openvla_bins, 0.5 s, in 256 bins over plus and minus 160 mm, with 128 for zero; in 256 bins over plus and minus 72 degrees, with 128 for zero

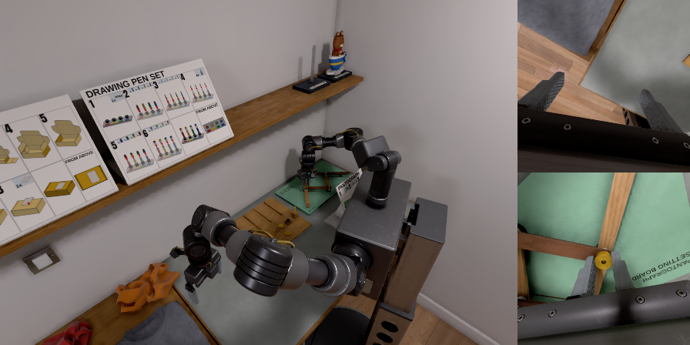R 287 78 1786, 4 80 59, -91 28 -31, 24. L -164 357 942, 4 80 59, 49 -53 69, 110. Base. Camera 1201, -4 -80 -59

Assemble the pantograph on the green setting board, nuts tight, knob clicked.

128 128 128 128 128 128 87 128 128 128 128 128 128 255 128 128 128
